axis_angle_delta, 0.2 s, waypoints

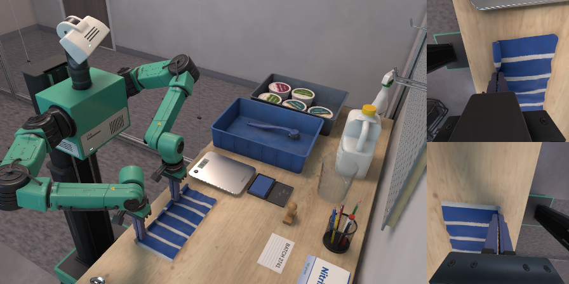R 420 -197 921, 1 0 -100, -100 0 -1, 2. L 423 -9 922, 1 0 -100, 100 0 1, 3. Camera 936 -700 1807, -38 71 -60, 87 49 3

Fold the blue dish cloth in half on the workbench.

right position: -0.7 -0.2 -0.4; rotation: 0.24 0.97 0.00 0.7; gripper: 3.0
left position: -0.8 -0.1 -0.4; rotation: -0.48 0.88 0.00 0.6; gripper: 3.0
